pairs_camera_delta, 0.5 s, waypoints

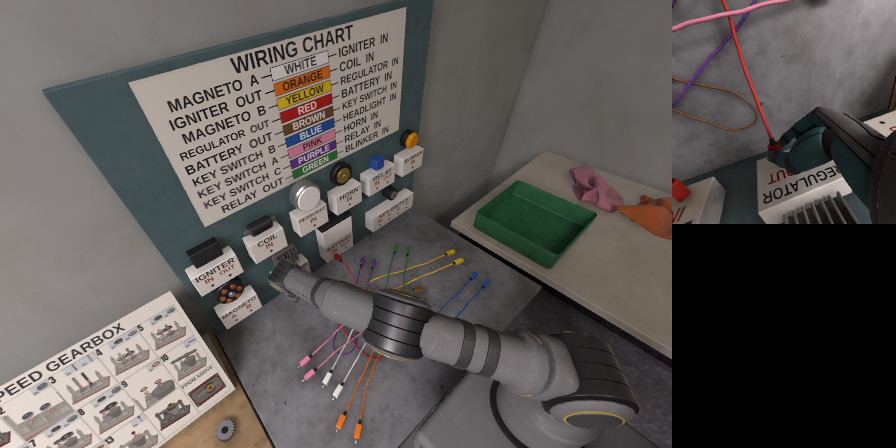R -93 169 891, 25 -24 94, -38 87 33, 1, tips 15 30 104, 14 49 105, 5 37 55. Base. Camera 800, -8 -72 -69

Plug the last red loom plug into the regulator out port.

position x=-5 y=-7 z=+5 rotation rx=+0.2 ry=-0.3 rz=+0.0 grip=+1 thumb thumb_x=+0 thumb_y=+25 thumb_z=-12 index index_x=+5 index_y=-26 index_z=-14 middle middle_x=+0 middle_y=+1 middle_z=-3 | base forward=+0 left=+0 turn_left=+0.0
